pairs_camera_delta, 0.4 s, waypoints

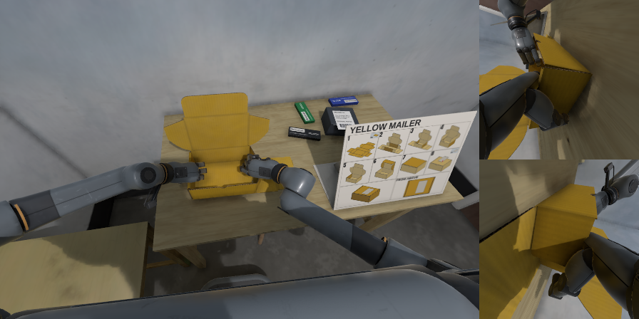R 58 3 750, -8 -44 89, -100 7 -5, 23, tips 17 19 108, 26 73 109, 6 44 75, -13 41 66. L -176 56 739, -6 1 100, -99 8 -6, 28, tips 17 -24 123, 26 -69 125, 6 -69 124, -15 -69 121. Base. Head -6 54. Camera 663, 0 -58 -81

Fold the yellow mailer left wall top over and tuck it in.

R: position x=-9 y=+1 z=-20 rotation rx=+0.4 ry=-0.2 rz=-0.1 grip=+9 thumb thumb_x=+0 thumb_y=-6 thumb_z=+3 index index_x=+1 index_y=+7 index_z=+3 middle middle_x=+0 middle_y=+0 middle_z=-1 ring ring_x=+0 ring_y=+0 ring_z=+1 | L: position x=+0 y=+0 z=+0 grip=-9 thumb thumb_x=+0 thumb_y=-5 thumb_z=+0 index index_x=-1 index_y=+5 index_z=+0 middle middle_x=+0 middle_y=+4 middle_z=+0 ring ring_x=+0 ring_y=+4 ring_z=+0 | base forward=+0 left=+0 turn_left=+0.0
